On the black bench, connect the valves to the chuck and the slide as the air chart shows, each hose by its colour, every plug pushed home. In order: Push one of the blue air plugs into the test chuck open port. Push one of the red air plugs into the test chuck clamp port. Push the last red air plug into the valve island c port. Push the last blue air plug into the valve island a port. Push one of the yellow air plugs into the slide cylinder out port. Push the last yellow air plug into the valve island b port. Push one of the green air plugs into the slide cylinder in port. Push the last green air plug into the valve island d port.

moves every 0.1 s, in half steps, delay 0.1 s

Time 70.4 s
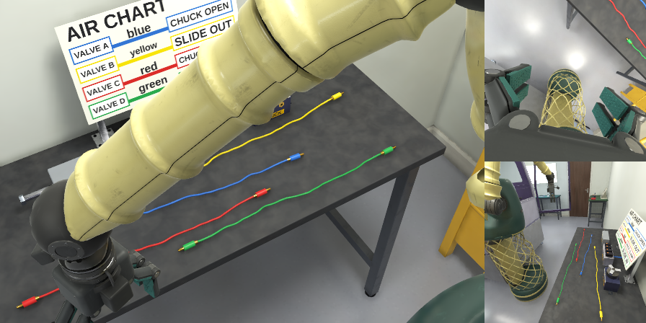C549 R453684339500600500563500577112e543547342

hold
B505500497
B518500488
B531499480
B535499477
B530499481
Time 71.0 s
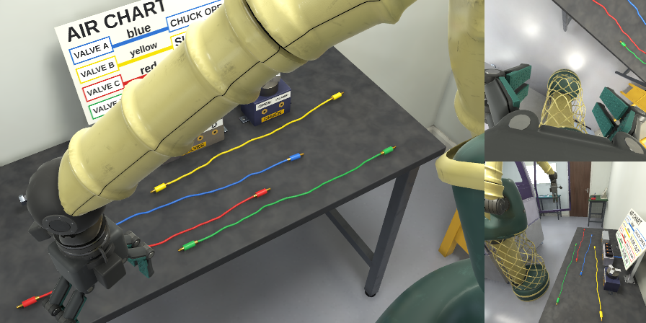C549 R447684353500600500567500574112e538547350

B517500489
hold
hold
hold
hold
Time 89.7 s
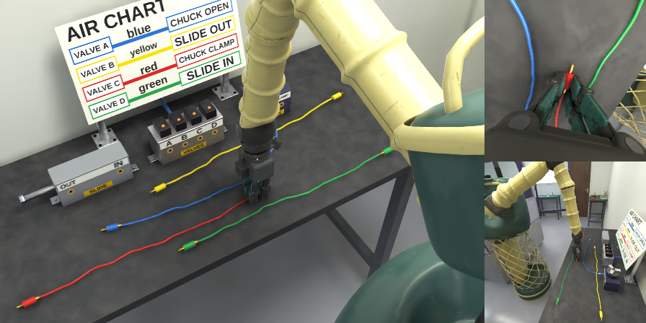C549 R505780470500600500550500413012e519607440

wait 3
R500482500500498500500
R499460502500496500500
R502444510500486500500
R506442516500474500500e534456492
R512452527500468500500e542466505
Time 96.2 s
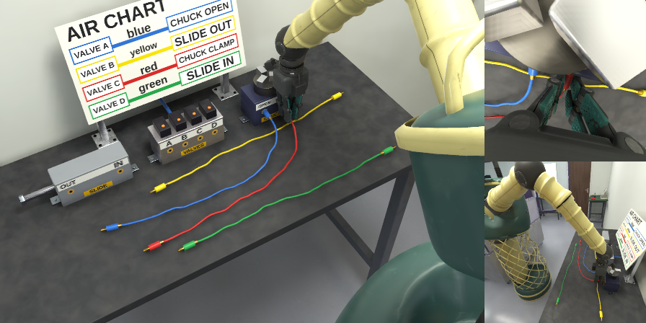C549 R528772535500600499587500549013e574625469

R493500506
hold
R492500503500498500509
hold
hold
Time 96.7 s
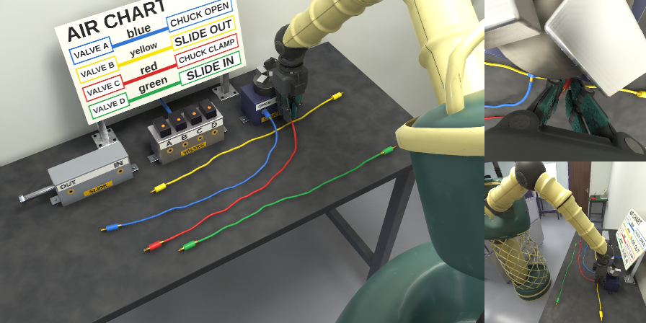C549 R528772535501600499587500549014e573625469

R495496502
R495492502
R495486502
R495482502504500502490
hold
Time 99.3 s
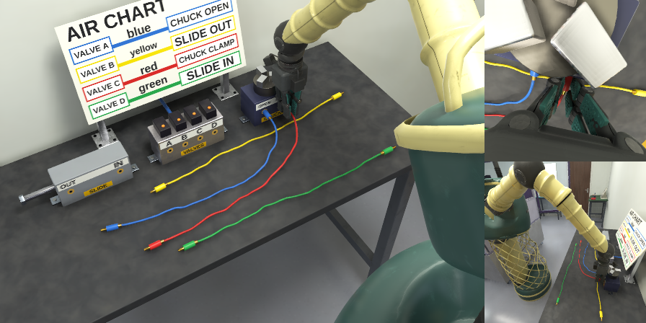C549 R528769536501600499587500549013e574623469

R494498498
R494500498
hold
hold
R494500498499498502509
hold
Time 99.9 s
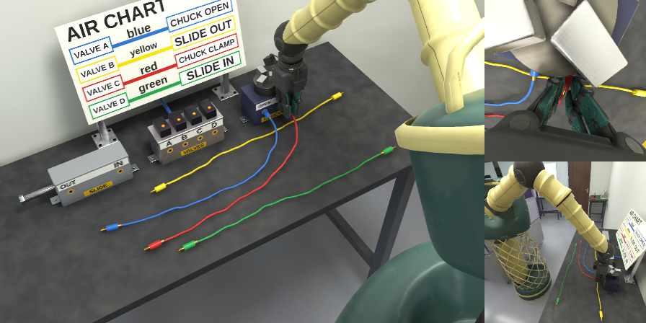C549 R528769536500600500587500549013e574623469

hold
R496502498
R496504500
R496508500
R496508498
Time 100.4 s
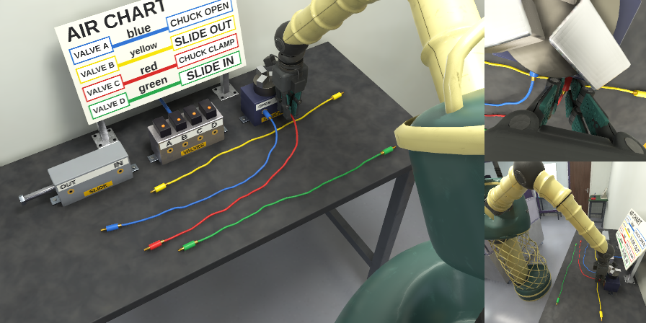C549 R527770536500600500587500549014e574624469

R496504498500500500500
hold
hold
R497500497500498500490
hold
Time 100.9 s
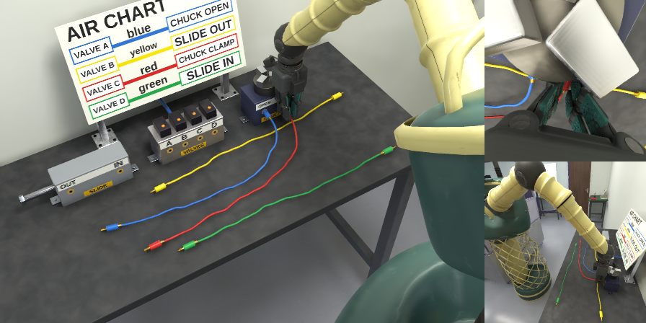C549 R527771536500600500587500549013e574624469

hold
hold
R497498497
R497496497
R497494497
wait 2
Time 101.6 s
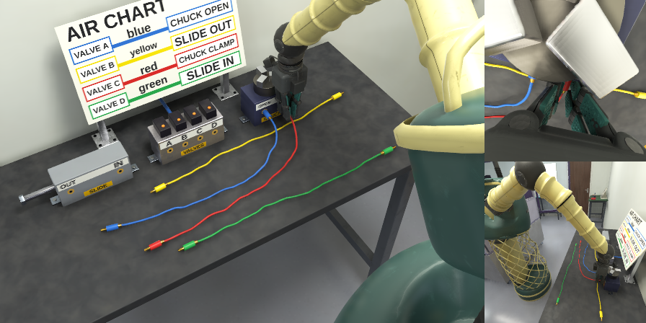C549 R527771536500600499587500549012e574624469

R494494504
R492496509
R488496512
R487496514
hold
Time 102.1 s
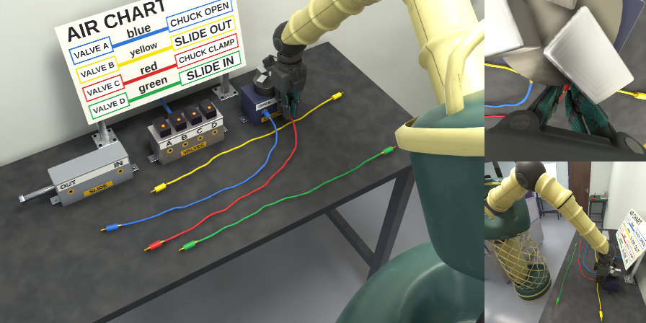C549 R527771536501600498587500550012e573626470

hold
R491498505
R494498498
hold
R494496498
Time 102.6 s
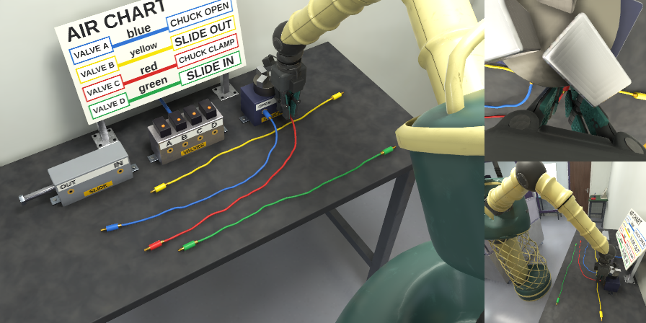C549 R527771537501600499587500549012e573625469

R494496498
hold
R495496496
R498496490
R503496484
R506494476
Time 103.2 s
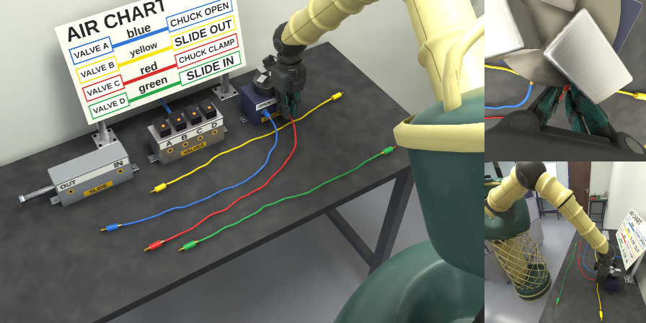C549 R527771536500600500587500549012e573624469

R511492470
R508492477
R507494490
hold
hold
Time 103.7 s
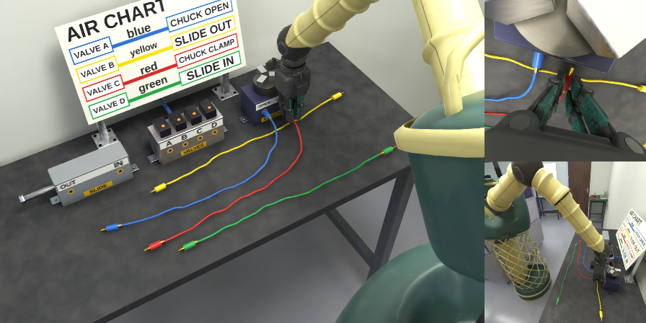C549 R529770532500600500587500550012e575621468

hold
hold
hold
hold
R508502486
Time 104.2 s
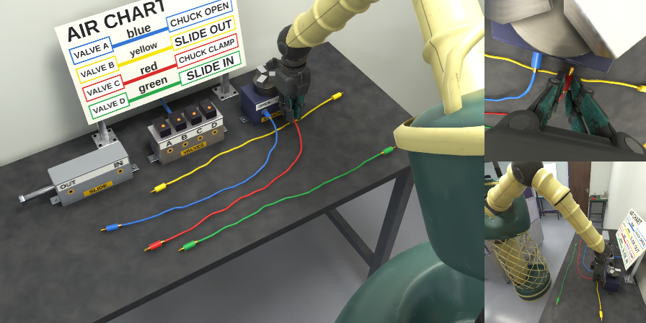C549 R529770532500600500587500550012e575621468

R517504470
R528506455
R533514449e518482494
R527528457
R518542473
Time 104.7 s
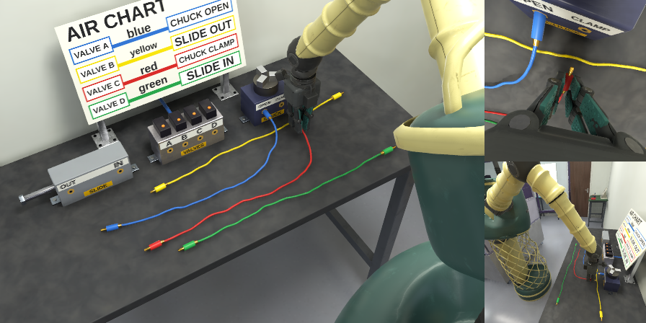C549 R535773523500600500587500550012e578617467

R507540488
R502528494500500500515
R500510496500500500510
hold
hold
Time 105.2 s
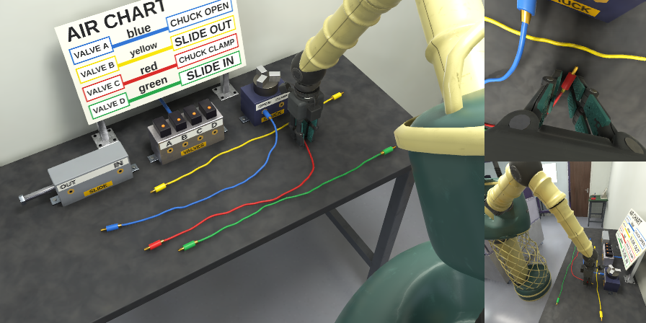C549 R537780520500600500587500550022e577621469

hold
R499504502
R500504500
hold
hold
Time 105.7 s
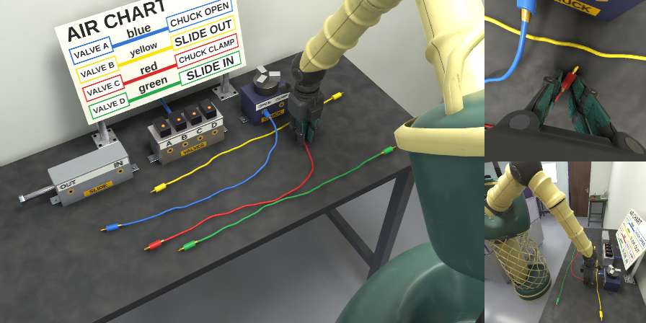C549 R537780520500600500587500550022e577621469

R498504499500500500490
R498504499500500500490
R498504499500500500490
hold
hold
hold
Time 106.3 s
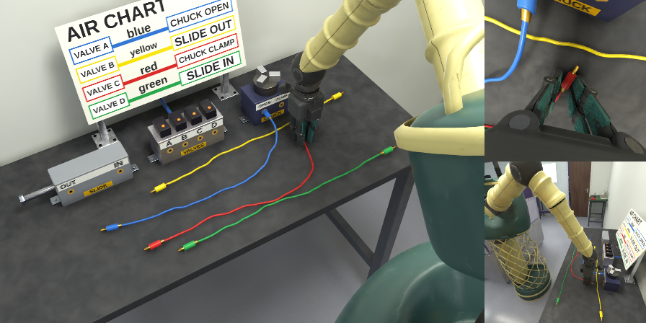C549 R537780520500600500587500550015e577621469

R499504502500500500493
R499504502500500500493
R500504500500500500494
hold
hold
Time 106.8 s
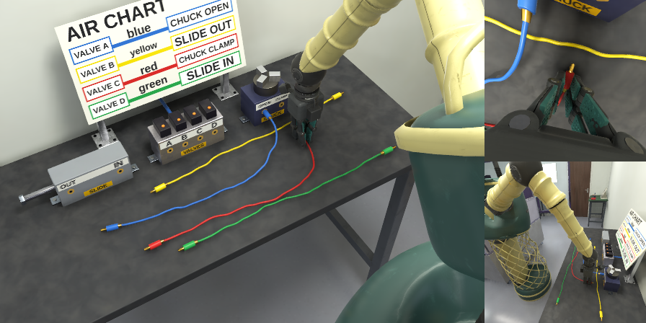C549 R537780520500600500587500550012e577621469

hold
R502486501
R502468501
R498444504
R495428511
R482438527
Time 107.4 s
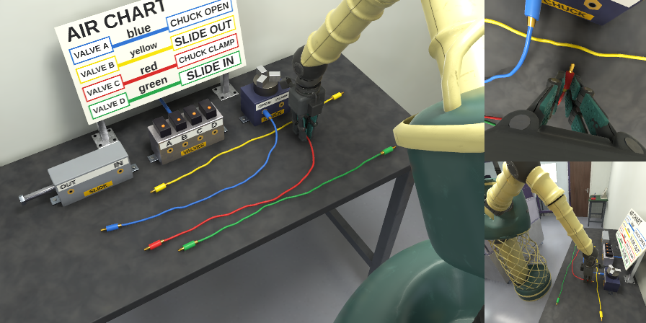C549 R537774521500600500587500550012e578616467

R471464542e499504502
R471502542e491528511
R477530534
R487530521
R491516511
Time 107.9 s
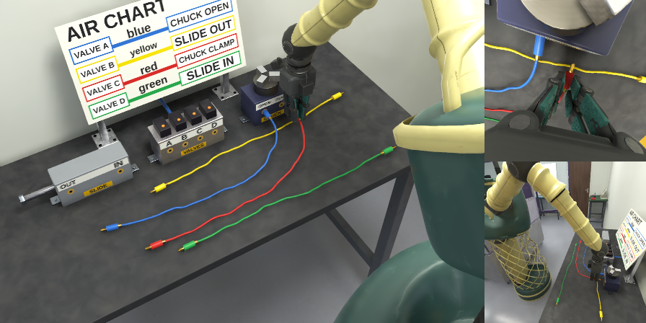C549 R531769530500600499587500550012e577620468

R494504504
R496502500
hold
hold
hold
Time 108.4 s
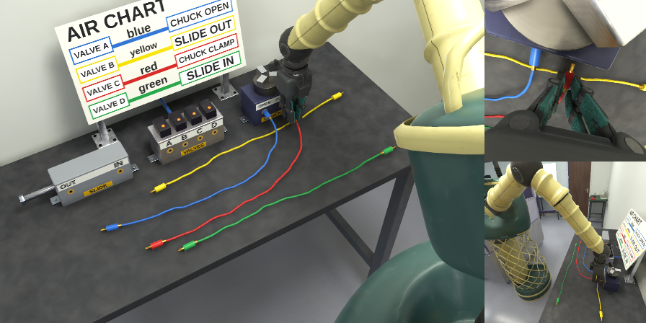C549 R530771532500600500587500550012e576621469

hold
R498496504
R496494509
R492496514
R492498514
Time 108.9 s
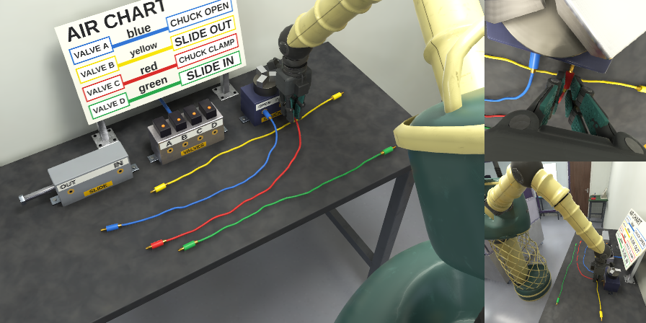C549 R530770533500600500587500550012e576622469

R494498508
hold
hold
hold
R496498509
R494498515
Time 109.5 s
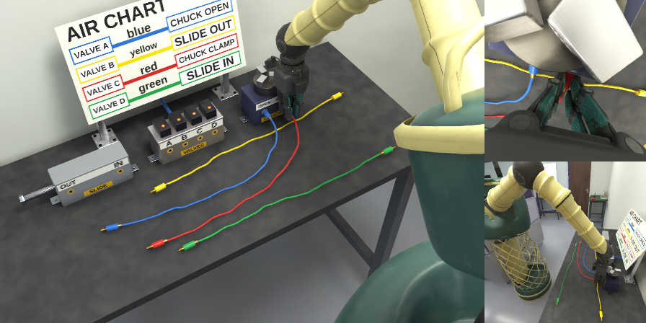C549 R528770535500600499587501550012e575623469

R493498517
R493498517
R494498515
hold
R502498501
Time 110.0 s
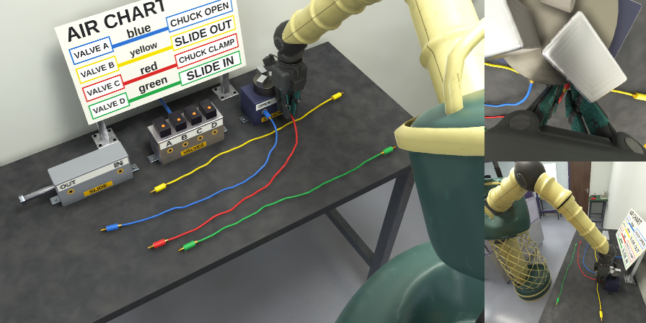C549 R527770537500600499587501550012e574625470

R504498495
R507498494
hold
hold
R504498495500502500514
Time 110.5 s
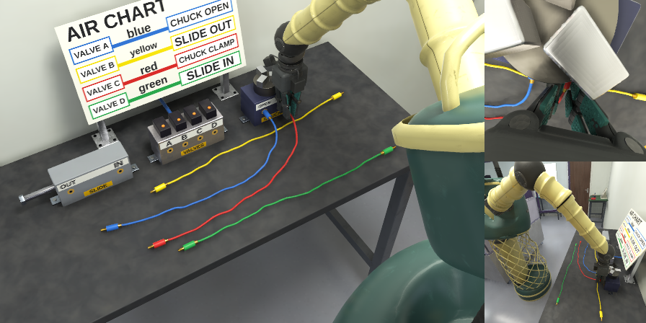C549 R527771537499600500587501550012e575624469

hold
hold
hold
hold
hold
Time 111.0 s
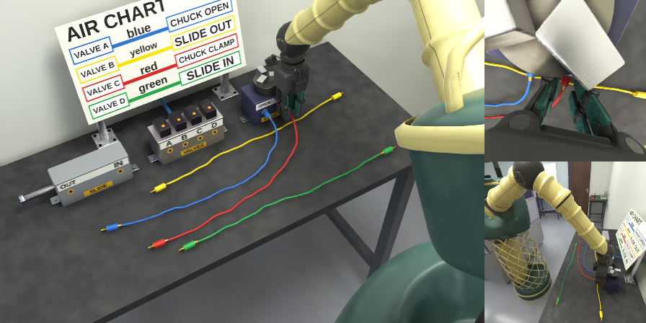C549 R528771536499600500587501549027e575624469

hold
hold
R503482488
R503466473501498498509
R492456451501494498500
R474456433500490500500e497444477
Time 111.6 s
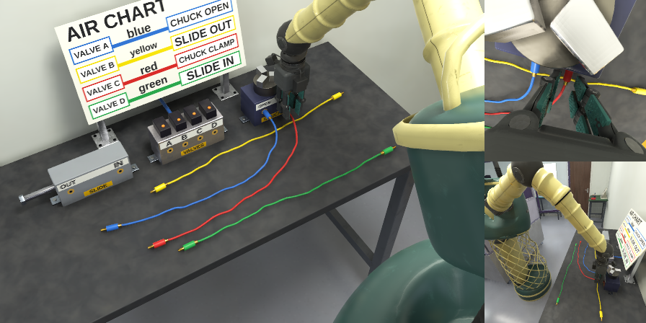C549 R529767534500600500587500550033e575619468

R457470423500480500500e488454477
R443486419498470499500
R436494421498464499500
R433496422498462499500
R433496422500464500500
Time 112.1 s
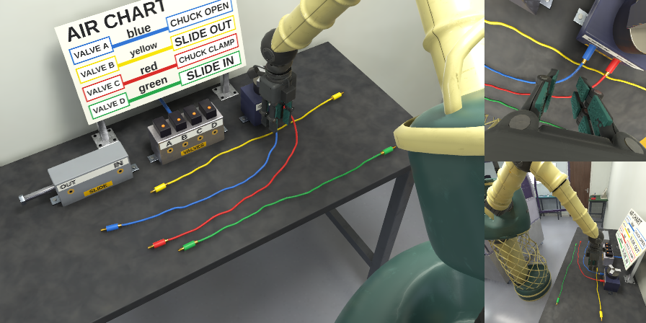C549 R515761512500600500571500570036e567607461

R436496425500464500500e462486486
R436498425498462499500e466492488
R436500425498462499500e462492486
R433504426500464500500
R433504426499464502500
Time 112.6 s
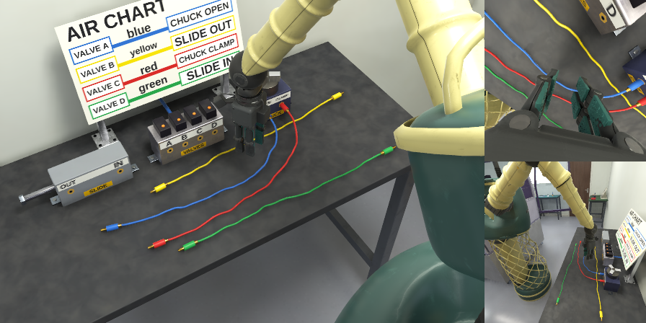C549 R497760491500600500543500590036e555603456

R433500426499464502500
R437496428500464500500
R438494426500462500500e459498483
R434494424497462501500
R436496425497464501500
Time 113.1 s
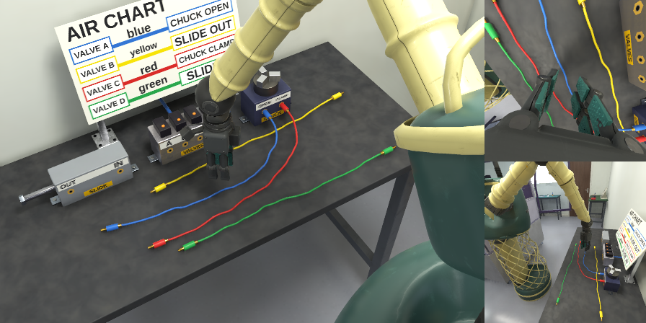C549 R480760471500600500508500600036e543603451

R438498426500464500500
R436500425500464500500
R436498425500464500500
R435500427500464500500e458510482
R435504429499464502500
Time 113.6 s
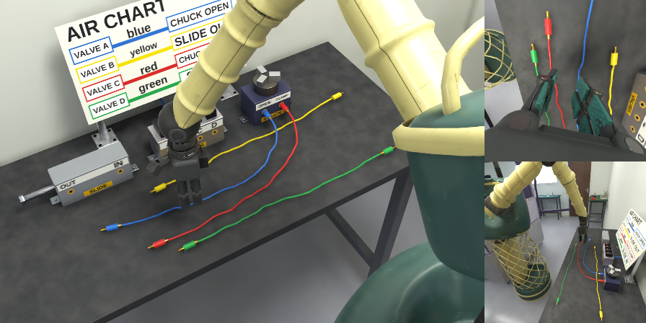C549 R462760450501600500474500597036e529603444

R440514438499472502500
R450522449500484500500
R469526465500492500500
R489528485
R499520497
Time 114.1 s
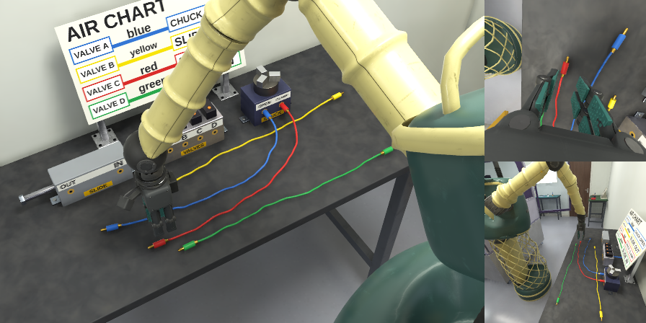C549 R450765436501600500457500590036e517609439

R499510502499500502500
hold
hold
hold
hold
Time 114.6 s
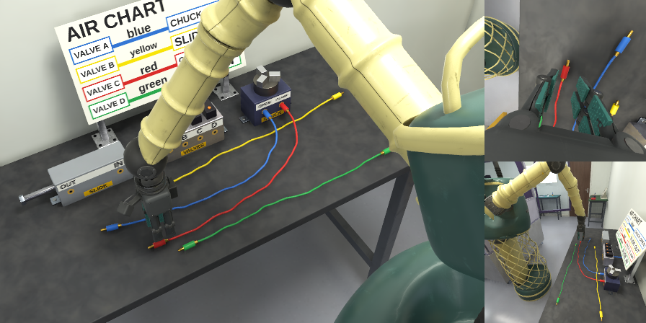C549 R449767437500600500456500590036e517610440

hold
hold
R500502500
hold
hold
hold
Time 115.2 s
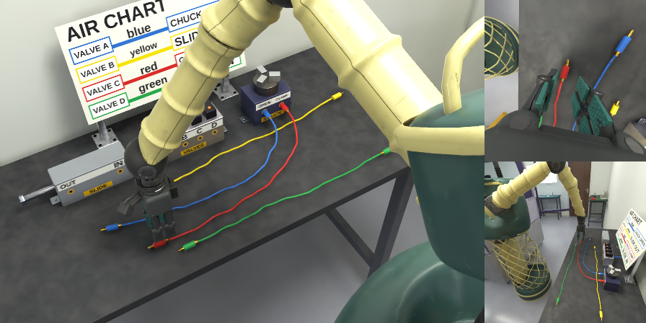C549 R450767437500600500457500590036e517610440

R503514499500500500490
R503530497
R503546497500498500500
R503550499
R503542497500498500500e485532505
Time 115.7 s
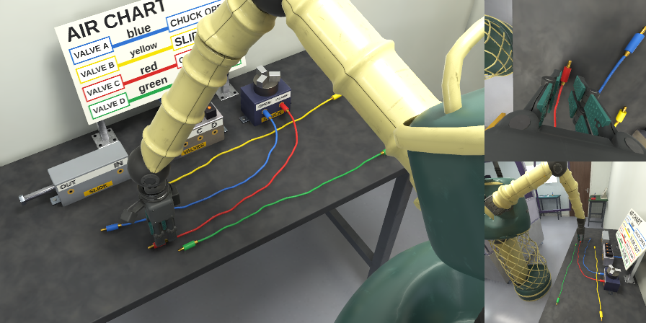C549 R450777437500600500456500590026e513616440

R501528498
R500514500
R500504500
R500504500500500500474
hold
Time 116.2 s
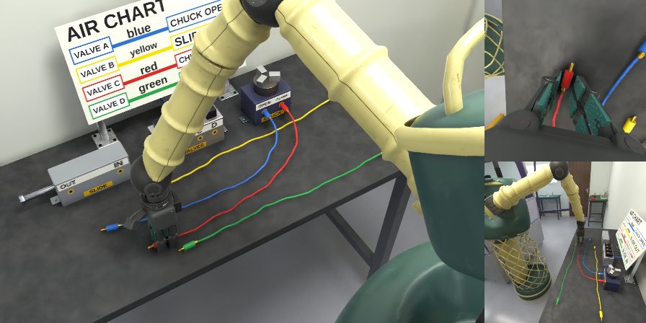C549 R451780436500600500455500589025e512619440

hold
hold
hold
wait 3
R500482500
R501462503500504500500
